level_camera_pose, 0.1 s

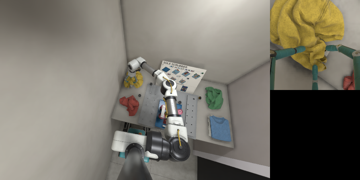R -48 1048 574, -11 99 3, -7 3 -100, 60, tips 0 -35 200, 33 19 200, -31 18 200. Base. Camera 1901, 0 92 40, 100 0 0
R488762394489599503493503400060t500500500i500500500m500500500 B500500500

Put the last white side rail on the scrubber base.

R488762392493600503474501403060
